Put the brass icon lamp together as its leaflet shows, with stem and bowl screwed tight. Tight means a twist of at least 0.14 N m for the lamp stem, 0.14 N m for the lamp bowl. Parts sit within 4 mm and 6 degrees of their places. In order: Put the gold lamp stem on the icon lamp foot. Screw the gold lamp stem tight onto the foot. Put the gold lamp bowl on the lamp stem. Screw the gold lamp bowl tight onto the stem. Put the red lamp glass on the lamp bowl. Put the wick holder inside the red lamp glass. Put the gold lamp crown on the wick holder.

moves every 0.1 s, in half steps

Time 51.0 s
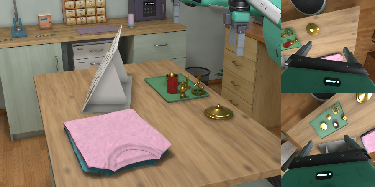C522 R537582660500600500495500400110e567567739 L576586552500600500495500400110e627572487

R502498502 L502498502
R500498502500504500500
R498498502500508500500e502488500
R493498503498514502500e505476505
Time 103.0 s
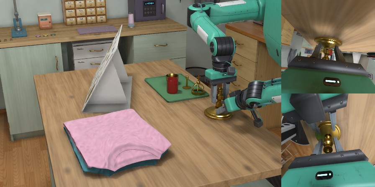C522 R573647587500600500410500456038e565582679 L576654581467560573409500459045e653579483

R502498500500390502500
R502498500500392502500
R502498500500394500500
R502500502500402500500
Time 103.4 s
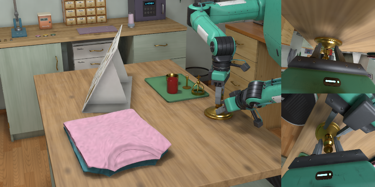C522 R573647587500600500467500405038e565581679 L576654581467560573409500459045e653579483

R502500500500412500500
R500500500500432500500
R500498500500454500500
R502498502500478500500
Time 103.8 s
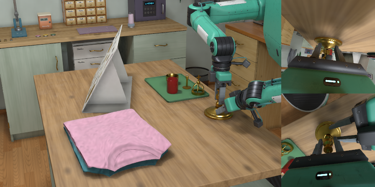C522 R573647586500600499511499401038e565581679 L576654581467560573409500459045e653579483

R502498502500492500500
hold
hold
R502500500500502500494
hold
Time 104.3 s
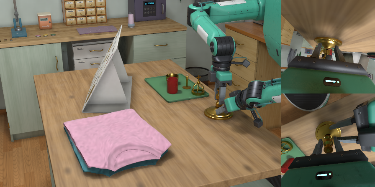C522 R573647587500600500513500401038e565581679 L576654581467561573409500459045e653579483

hold
R500498502
R500498502500500500494
hold
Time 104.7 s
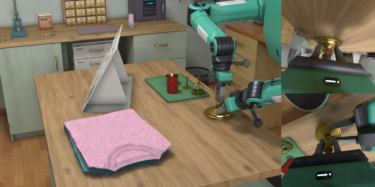C522 R573647586500600500512500401029e565581679 L576654581467560573409500459045e653579483

R500498502500500500494
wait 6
R502498502500506500500
R502498502500518500500
R502500502500528500500
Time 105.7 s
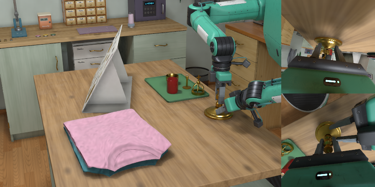C522 R573647586500600500506500400029e565581679 L576654581467560573409500459045e653579483

R502500500500532500500
R502500500500532500500
R502500500500532500500
R502500500500532500500
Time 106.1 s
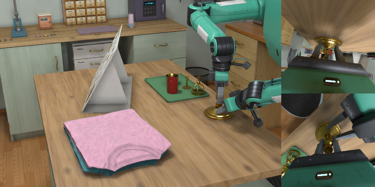C522 R573647586500600500483500402029e565581679 L576654581467561573409500459045e653579483

R502498500500530500500
R502498500500530500500
R502498502500532500500
R502498502500532500500
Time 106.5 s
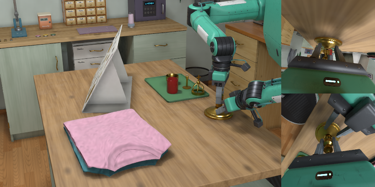C522 R573647587500600499461500408029e565581679 L576654581467561573409500459045e653579483

R502498500500530500500
R502498500500530500500
R502498500500532500500
R502498500500532500500
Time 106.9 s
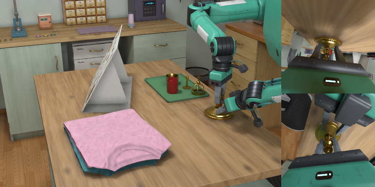C522 R573647587500600500443500418029e565581679 L576654581467561573409500459045e653579483

R502498500500530500500
R502498502500530500500
R502498502500532500500
R502498502500524500500
